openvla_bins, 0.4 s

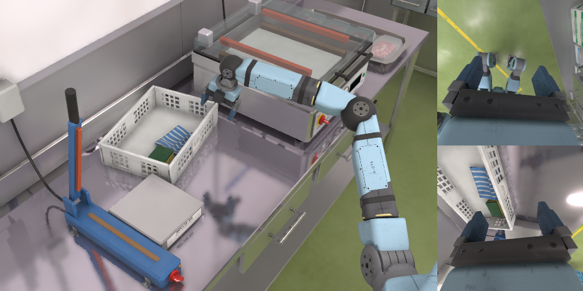R -1 -126 1657, -24 64 73, 86 49 -16, 94. L -39 544 1062, -1 75 66, -15 -66 74, 94. Camera 2071, 1 -75 -66

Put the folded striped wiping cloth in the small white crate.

166 145 105 124 133 122 254 128 128 128 128 128 128 255
